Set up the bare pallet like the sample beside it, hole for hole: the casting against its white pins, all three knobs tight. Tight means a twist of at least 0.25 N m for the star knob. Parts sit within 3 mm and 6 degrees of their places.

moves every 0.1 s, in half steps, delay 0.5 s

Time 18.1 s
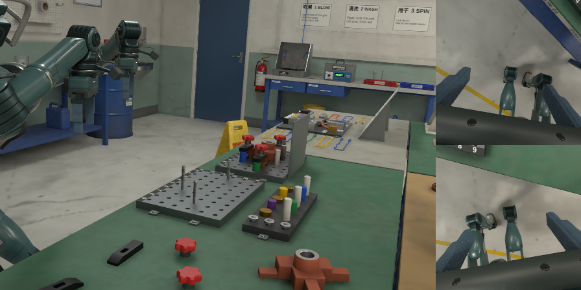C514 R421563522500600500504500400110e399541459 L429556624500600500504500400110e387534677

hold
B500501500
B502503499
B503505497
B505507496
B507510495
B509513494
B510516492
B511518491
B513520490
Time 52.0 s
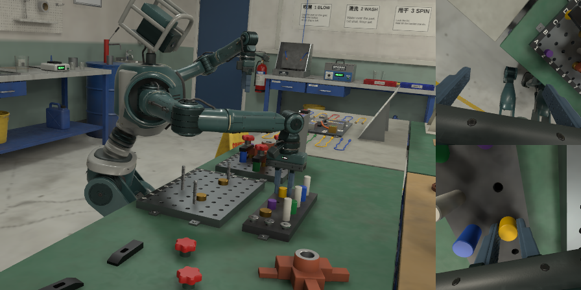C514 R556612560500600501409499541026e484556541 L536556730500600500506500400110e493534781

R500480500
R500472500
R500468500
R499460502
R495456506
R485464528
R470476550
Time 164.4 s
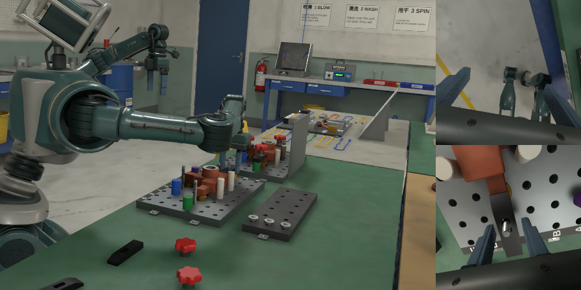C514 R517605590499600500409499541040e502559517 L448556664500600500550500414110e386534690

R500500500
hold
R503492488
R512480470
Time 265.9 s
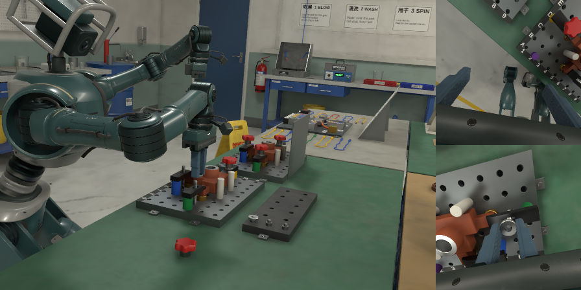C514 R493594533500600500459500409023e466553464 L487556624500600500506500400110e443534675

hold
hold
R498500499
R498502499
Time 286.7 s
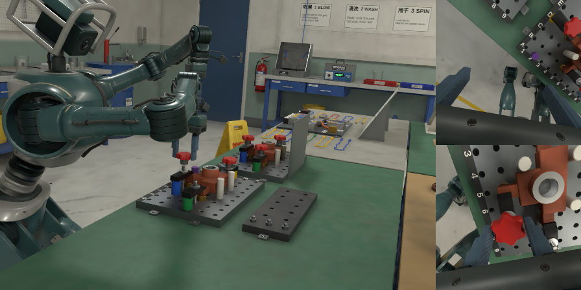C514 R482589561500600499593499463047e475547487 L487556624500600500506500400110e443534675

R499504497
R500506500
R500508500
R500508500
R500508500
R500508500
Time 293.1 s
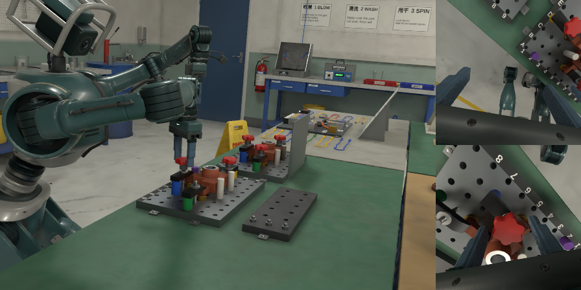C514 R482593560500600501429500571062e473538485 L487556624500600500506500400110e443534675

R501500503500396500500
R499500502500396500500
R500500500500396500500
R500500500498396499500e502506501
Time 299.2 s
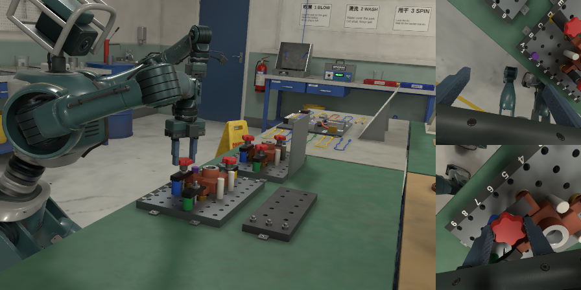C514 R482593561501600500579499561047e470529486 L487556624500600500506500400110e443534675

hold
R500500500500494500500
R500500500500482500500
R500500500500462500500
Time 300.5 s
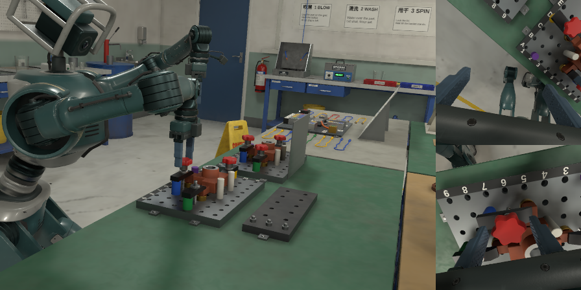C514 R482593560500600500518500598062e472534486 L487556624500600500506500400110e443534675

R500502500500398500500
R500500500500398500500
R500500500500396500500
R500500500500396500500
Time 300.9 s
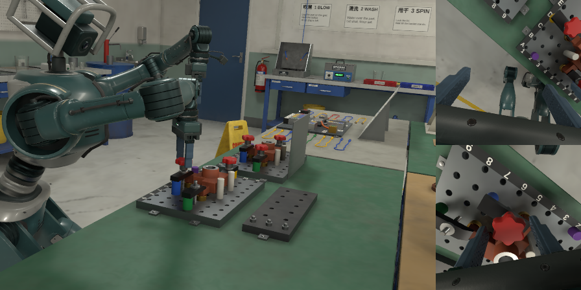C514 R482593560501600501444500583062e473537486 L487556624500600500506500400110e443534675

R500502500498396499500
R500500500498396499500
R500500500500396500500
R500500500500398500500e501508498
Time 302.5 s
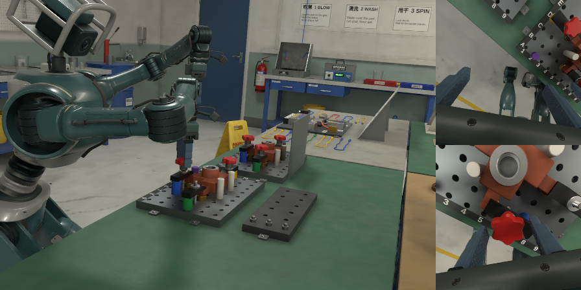C514 R482593560500600500552500415062e475549486 L487556624500600500506500400110e443534675

hold
hold
R500500500500500500460
R500500500500500500460
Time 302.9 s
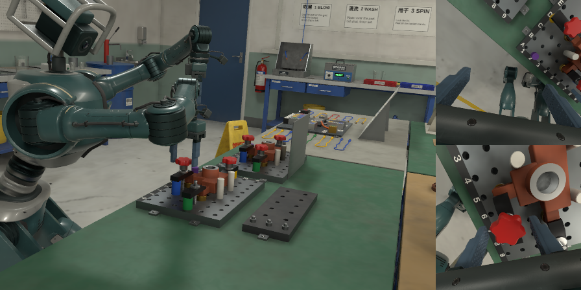C514 R482593560501600500591499458062e475549486 L487556624500600500506500400110e443534675

R500500500500500500460
R500500500500500500460
R500500500500500500490
R500500500500500500490
R500500500500514500490
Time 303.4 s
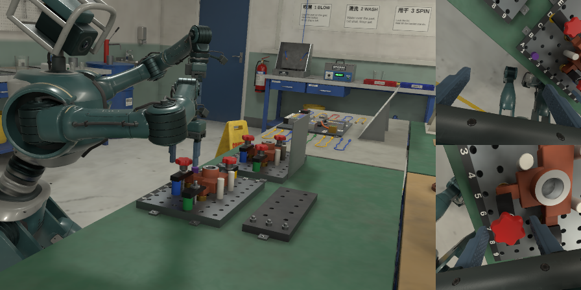C514 R482593560501600500593499463057e475549486 L487556624500600500506500400110e443534675

R500500500500536500500
R500500500500562500500
R500500500500586500500
R500500500500602500500
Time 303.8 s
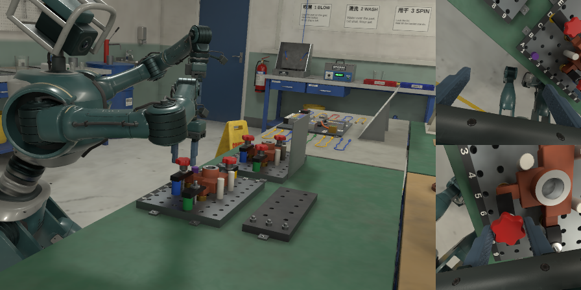C514 R482593560501600500593499463047e475549486 L487556624500600500506500400110e443534675

R500500500500608500500
R500500500502610501500
R500500500502610501500e497486496
R500500500502608501500
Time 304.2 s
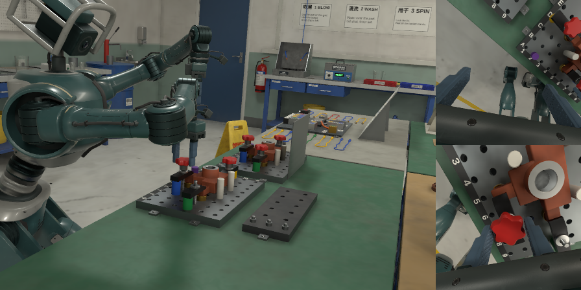C514 R482593560501600500575499434047e475548486 L487556624500600500506500400110e443534675

R500500500502608501500
R501500498502608501500
R501498498503608499500
R501500498503610499500
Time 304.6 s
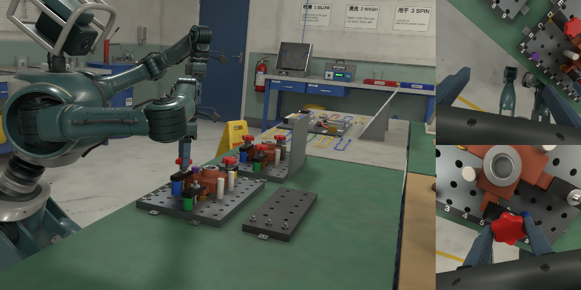C514 R482593560500600499504499400047e475546486 L487556624500600500506500400110e443534675

R501500498501610498500e495482496
R501500498501608498500e495480497
R501500498501608498500e495484496
R501500498501608498500e497486496
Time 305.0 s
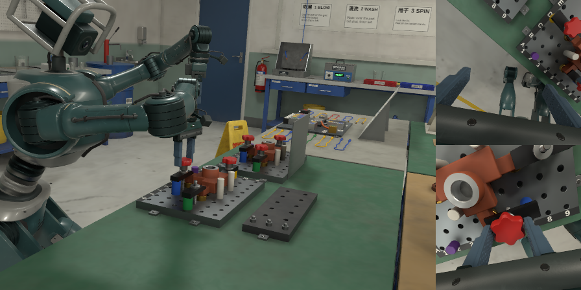C514 R482593560500600500431500427047e474544486 L487556624500600500506500400110e443534675

R501500498501608498500e496484498
R501500498501608498500e495484497
R501500498501610498500e494484499
R501500498501610498500e496482500
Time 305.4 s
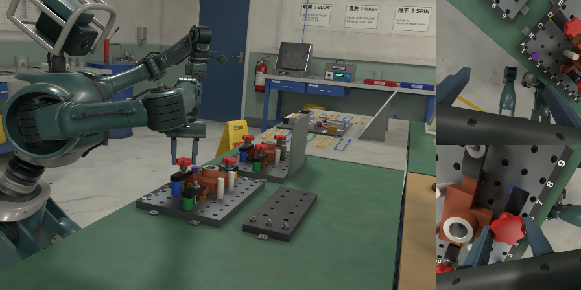C514 R482593560500600500400500500047e474541486 L487556624500600500506500400110e443534675

R501498498501608498500
R500498500500608500500
R500500500500608500500
R500500500500608500500
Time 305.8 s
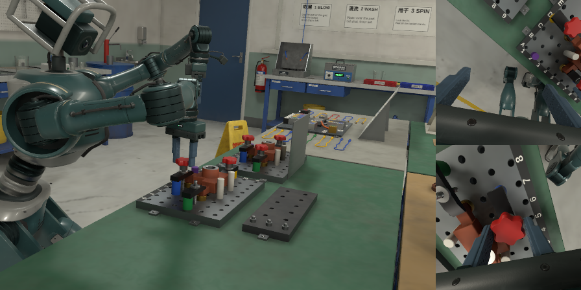C514 R482593560500600501431499572047e473537485 L487556624500600500506500400110e443534675

R500500500500610500500
R500500500500596500500
R500500500500570500500e493482501
R500500500500542500500
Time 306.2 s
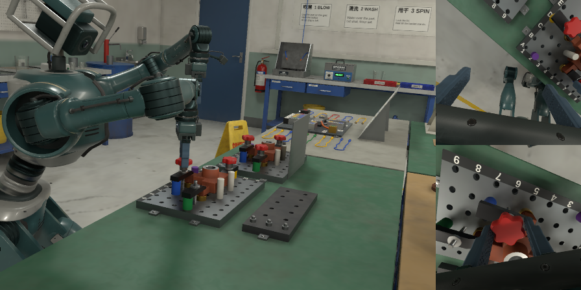C514 R482593560501600501504499600047e472534486 L487556624500600500506500400110e443534675

R500500500500518500500
hold
hold
R500498500500500500515
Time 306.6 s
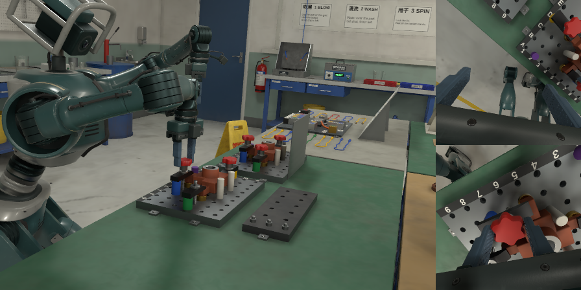C514 R482594560501600500570499571047e471530486 L487556624500600500506500400110e443534675

hold
hold
hold
R500500500500498500500
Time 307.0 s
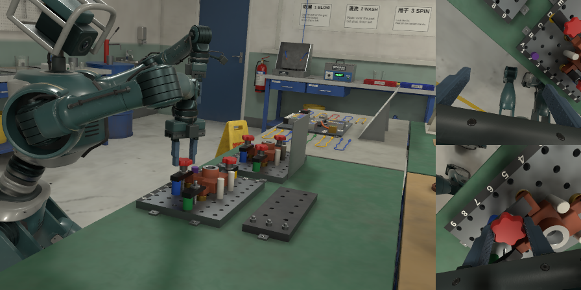C514 R482594560501600500579499561047e470530486 L487556624500600500506500400110e443534675

R500500500500488500500
R500500500500474500500
R500502500500450500500
R500502500500426500500
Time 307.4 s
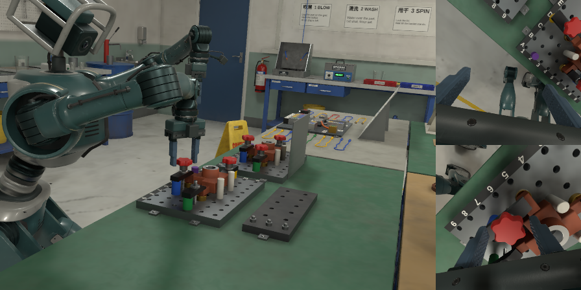C514 R482593561501600500579499561062e470530486 L487556624500600500506500400110e443534675

R500500500500410500500
R500500500500402500500
R500500500500398500500
R500500500500396500500
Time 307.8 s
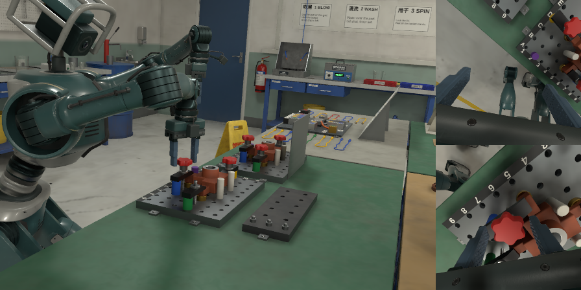C514 R482593561501600500569499572062e471531486 L487556624500600500506500400110e443534675

R500500500498396499500e503510499
R502500501501396498500e503508499
R500500500500396500500
R500502500500396500500
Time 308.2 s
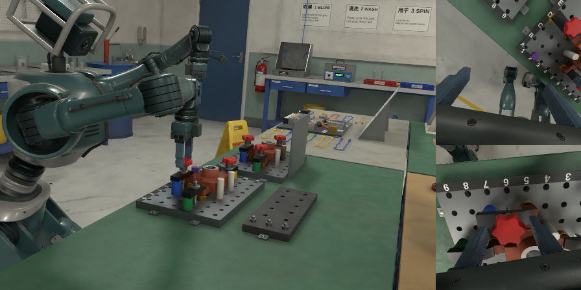C514 R482593560501600501509499600062e472535486 L487556624500600500506500400110e443534675

R500502500500396500500
R500500500500396500500
R498500499498396499500
R500500500498396499500
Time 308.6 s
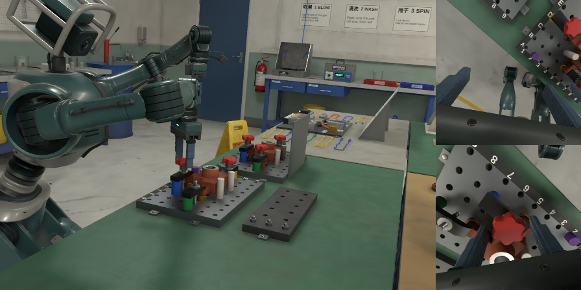C514 R482593560501600501437500577062e473538485 L487556624500600500506500400110e443534675

R500500500500396500500
R500500500500398500500
R500500500500398500500e500506500
R499500502500396500500e500504500
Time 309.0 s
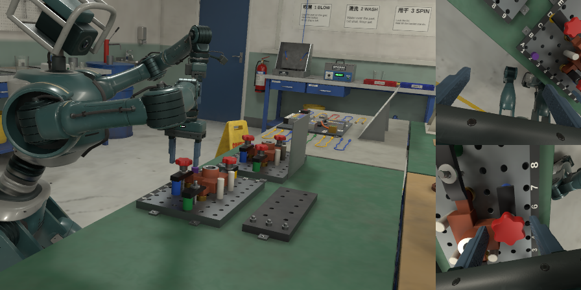C514 R482593560500600501401500511062e474542485 L487556624500600500506500400110e443534675

R500500500500396500500
R500500500500396500500
R501500498498396499500
R500500500498396499500
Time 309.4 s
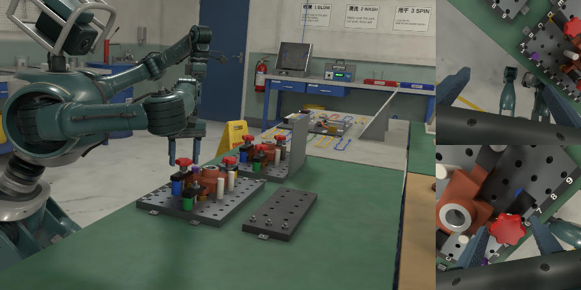C514 R482593560500600500421500439062e474544485 L487556624500600500506500400110e443534675

R500500500500396500500
R500500500500396500500
R500500500500398500500e501504503
R500500500498400499500e501502503
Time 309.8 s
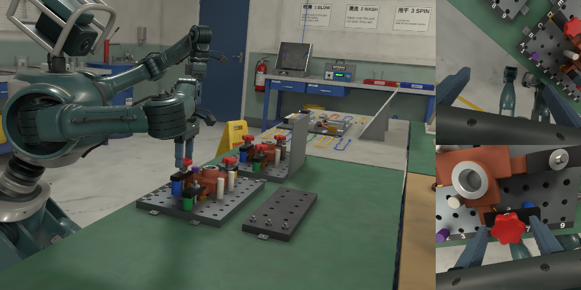C514 R482594560500600500487500401062e475546486 L487556624500600500506500400110e443534675

R500500500498420499500e501502503
R499500502500444500500
R499500502500472500500
hold
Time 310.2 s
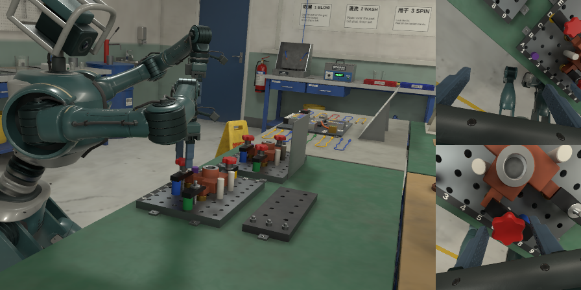C514 R482593560500600500560500420062e475549486 L487556624500600500506500400110e443534675

R500500500500498500500
R500500500500500500460
R500500500500500500460
R500500500500500500460
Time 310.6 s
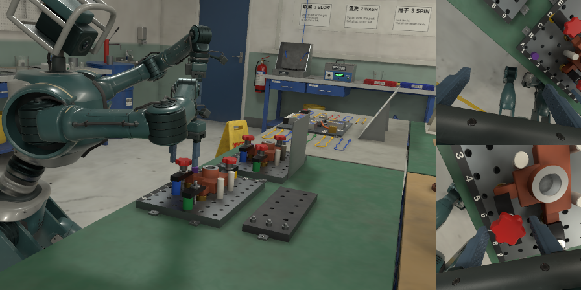C514 R482593561501600500592499461062e475549486 L487556624500600500506500400110e443534675

R500500500500500500460
R500500500500504500490
R500500500500524500490
R500500500500548500490
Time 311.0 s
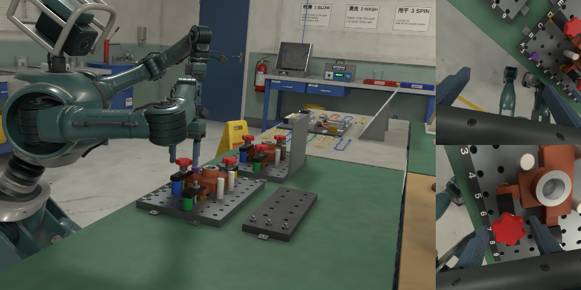C514 R482593561501600500593499463052e475549486 L487556624500600500506500400110e443534675

R500500500500576500500
R500502500502598501500
R500500500502606501500
R500500500502608501500
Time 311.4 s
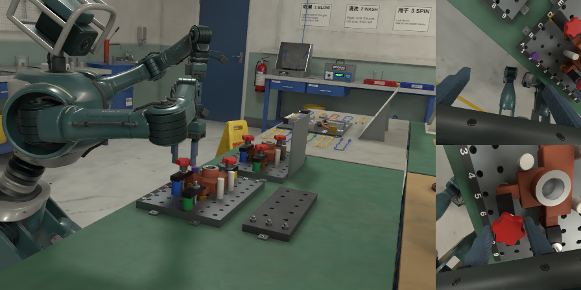C514 R482593561501600500592499460047e475549486 L487556624500600500506500400110e443534675

R500500500502610501500e497486496
R500500500502610501500
R500500500503608499500
R500500500503608499500
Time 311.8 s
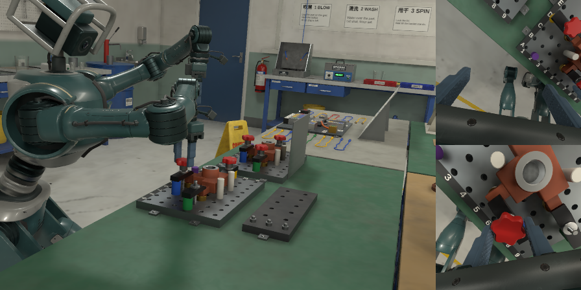C514 R482593560500600499552499415047e475548486 L487556624500600500506500400110e443534675

R500500500503608499500
R500500500503608499500
R500500500503608499500e495484496
R500500500503608499500
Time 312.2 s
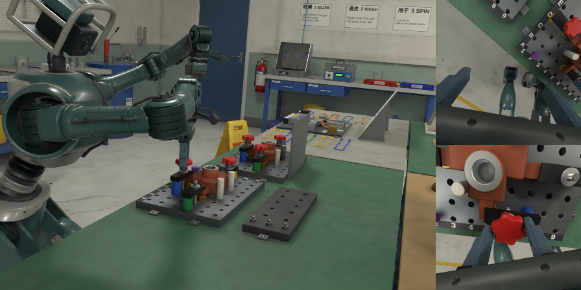C514 R482594560500600499474499403047e475545486 L487556624500600500506500400110e443534675

R500500500501610498500
R500500500501610498500
R500500500501608498500
R501500498501608498500
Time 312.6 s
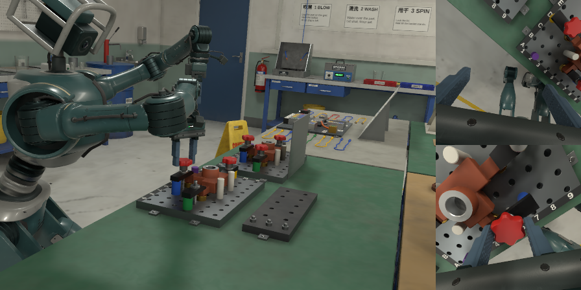C514 R482594560499600500413499451047e474543486 L487556624500600500506500400110e443534675

R501500498501608498500
R501500498501608498500e494478499
R501500498501608498500
R501500498501610498500
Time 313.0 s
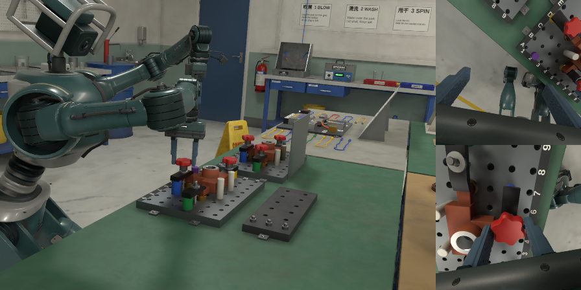C514 R482594560499600500405499530047e473540486 L487556624500600500506500400110e443534675

R502500501500610500500
R502500501500608500500
R502500501500608500500
R501500498500604500500
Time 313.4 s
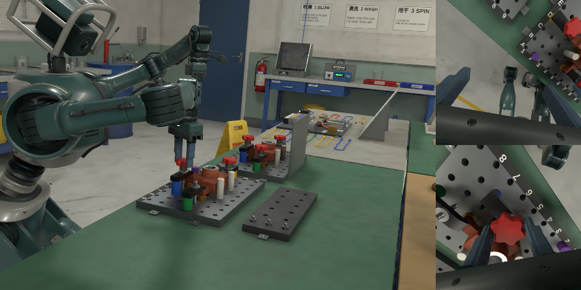C514 R482594560500600501455499589047e472537485 L487556624500600500506500400110e443534675

R501500498500584500500
R501502498500558500500e495484502
R501502498500530500500
hold
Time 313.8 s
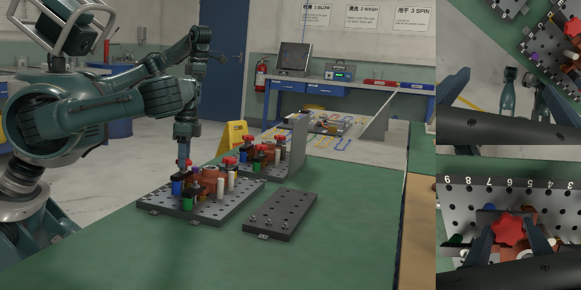C514 R482594560501600501534499594047e472533486 L487556624500600500506500400110e443534675

hold
R501502498500500500515
hold
hold
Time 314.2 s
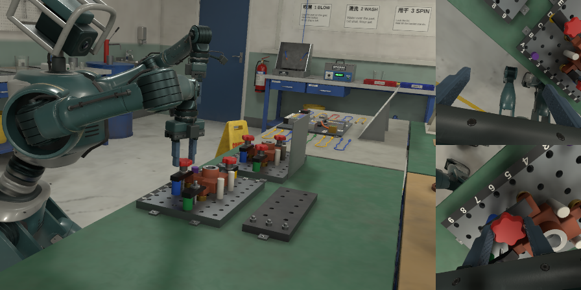C514 R482594561501600500578499563047e471530486 L487556624500600500506500400110e443534675

hold
R500500500500498500500
R500500500500488500500
R499500502500474500500
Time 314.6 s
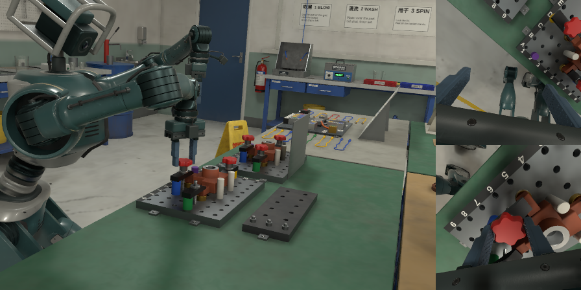C514 R482594560501600500579499561054e471530486 L487556624500600500506500400110e443534675

R499500502500450500500
R500500500500426500500
R501498498500410500500
R500500500500400500500
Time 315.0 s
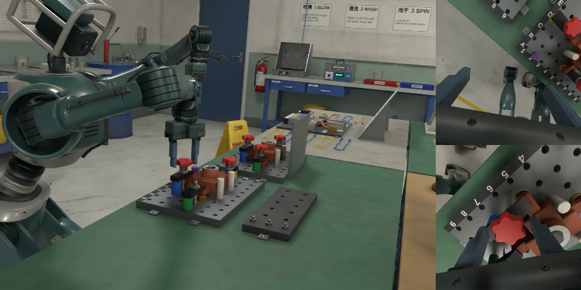C514 R482594560501600500578499562062e471530486 L487556624500600500506500400110e443534675

R500500500498396499500
R500500500498396499500
R500500500500396500500e504510497
R500500500500396500500
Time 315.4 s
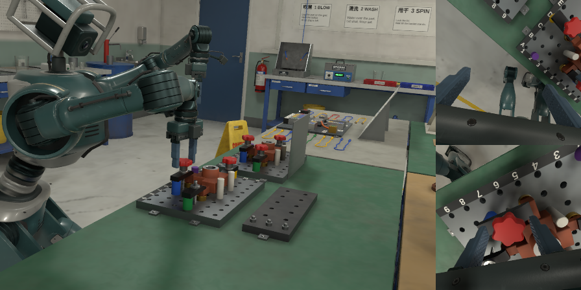C514 R482594560501600500545499589062e472533486 L487556624500600500506500400110e443534675

R500500500500398500500
R500500500500398500500
R500500500500396500500
R500500500500396500500
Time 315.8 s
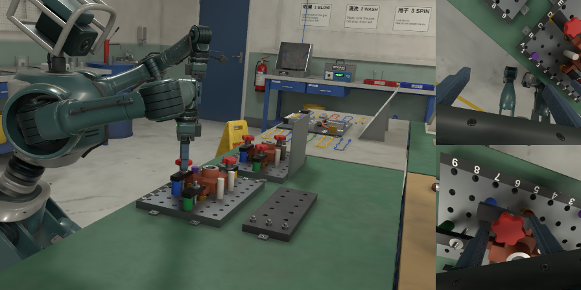C514 R482594560501600500470500595062e473537485 L487556624500600500506500400110e443534675

R500500500500396500500
R500500500500396500500
R499500502498396499500
R499500502498396499500e501504503
